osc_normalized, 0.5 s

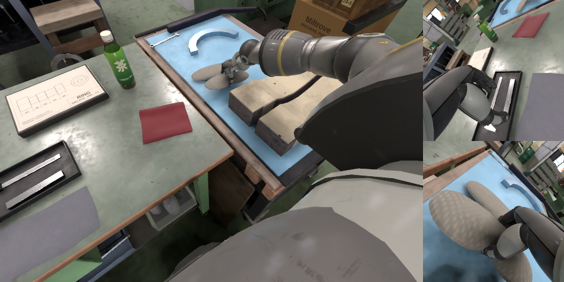R 663 -465 770, 0 0 -100, 99 -14 0, 22, tips 13 22 105, 18 55 106, 3 57 105, -11 50 103, -23 53 92. L 550 289 939, 0 0 -100, -77 64 0, 46, tips 13 -10 104, 18 -68 105, 3 -69 105, -10 -69 102, -23 -71 92. Camera 190 -41 1307, 44 -32 -84, -59 -81 0

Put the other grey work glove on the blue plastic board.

[-0.001, 0.002, -0.025, 0.000, 0.000, 0.000, 0.27, -0.006, -0.074, 0.010, 0.001, 0.077, 0.018, 0.000, 0.063, 0.012, 0.000, 0.074, 0.013, -0.007, 0.067, 0.008, 0.000, 0.001, 0.000, 0.000, 0.000, 0.000, -0.14, 0.000, 0.000, 0.000, 0.000, 0.000, 0.000, 0.000, 0.000, 0.000, 0.000, 0.000, 0.000, 0.000, 0.000, 0.000]
